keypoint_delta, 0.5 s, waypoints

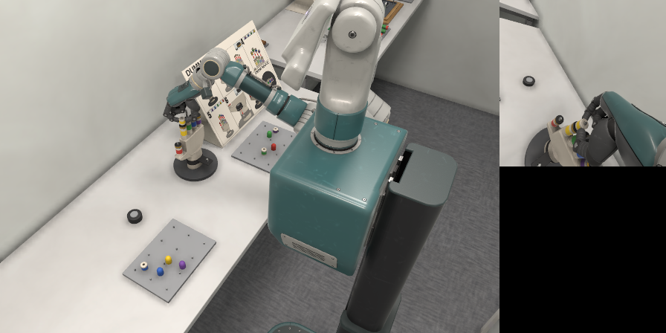R -202 834 1003, -2 100 0, -100 -2 0, 6, tips 18 32 107, 18 61 109, 7 45 62, -10 42 56, -22 42 51. Base. Camera 1809, 0 71 70, 100 0 0

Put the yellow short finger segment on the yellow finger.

R500500500511500500489500500t499492500i499508499m500498507r500499504l500499503 B500500500
